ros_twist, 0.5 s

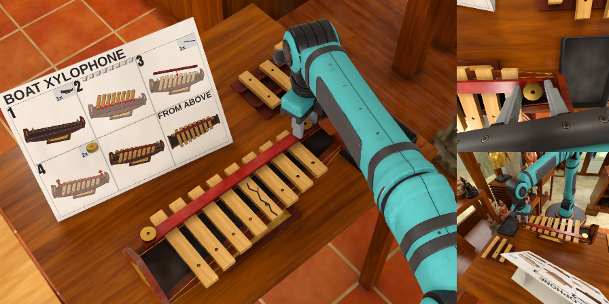R 767 -163 138, 0 0 -100, 36 -93 0, 38. Camera 160 292 1140, 52 -24 -82, -49 -87 -5

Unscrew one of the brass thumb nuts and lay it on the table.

twist: {linear: {x: 0.000, y: 0.000, z: -0.001}, angular: {x: 0.00, y: 0.00, z: 0.05}}
gripper: {position: 0.023}
